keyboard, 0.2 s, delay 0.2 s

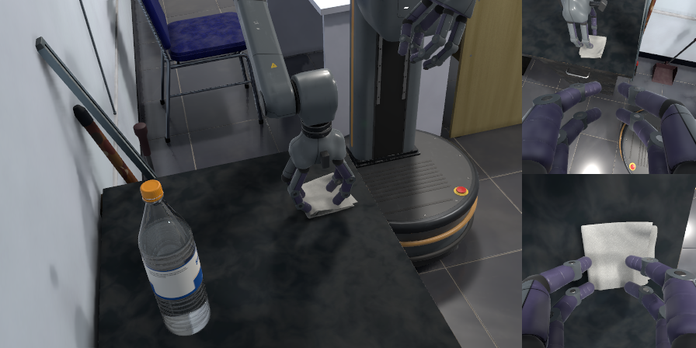R 51 785 909, 0 100 5, 97 -1 24, 48, tips 22 -34 176, 22 33 176, -22 33 176, -22 -33 176. L 292 577 1119, -53 82 -23, -40 0 92, 23, tips 22 21 176, 22 -21 176, -22 -21 176, -22 21 176. Camera 817, -6 62 79, 100 10 0

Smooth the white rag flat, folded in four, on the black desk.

R> d4 f1 w1 x1 L> x1
